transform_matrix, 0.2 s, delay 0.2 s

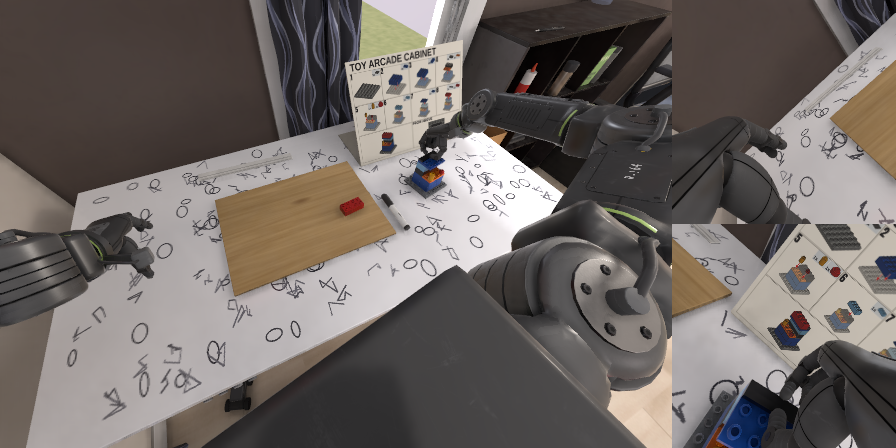R 457 -591 801, -7 12 -99, 100 -4 -7, 5, tips 15 25 90, 16 48 91, 5 38 54, -8 35 48, -18 35 44. L 478 121 904, 17 -3 -99, -97 17 -17, 81, tips 12 8 104, 20 -86 105, 5 -87 105, -9 -34 55, -18 -33 50. Base. Head -33 55. Camera 113 -41 1285, 48 -32 -82, -55 -84 0
right matrix: 0.045 0.997 -0.068 0.457 0.992 -0.036 0.122 -0.591 0.119 -0.073 -0.990 0.801; gripper: 0.005; thumb: 0.015 0.025 0.090; index: 0.016 0.048 0.091; middle: 0.005 0.038 0.054; ring: -0.008 0.035 0.048; little: -0.018 0.035 0.044
left matrix: -0.170 -0.971 0.169 0.478 -0.985 0.167 -0.031 0.121 0.002 -0.172 -0.985 0.904; gripper: 0.081; thumb: 0.012 0.008 0.104; index: 0.020 -0.086 0.105; middle: 0.005 -0.087 0.105; ring: -0.009 -0.034 0.055; little: -0.018 -0.033 0.050
base: 0.000 0.000 0.000
head: -0.578 0.953

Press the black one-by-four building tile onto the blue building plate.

right matrix: 0.045 0.997 -0.068 0.457 0.992 -0.036 0.122 -0.591 0.120 -0.073 -0.990 0.800; gripper: 0.011; thumb: 0.015 0.022 0.090; index: 0.015 0.054 0.092; ring: -0.008 0.034 0.049
left matrix: -0.170 -0.971 0.169 0.478 -0.985 0.167 -0.032 0.121 0.002 -0.172 -0.985 0.904; thumb: 0.013 0.008 0.104; index: 0.020 -0.085 0.105
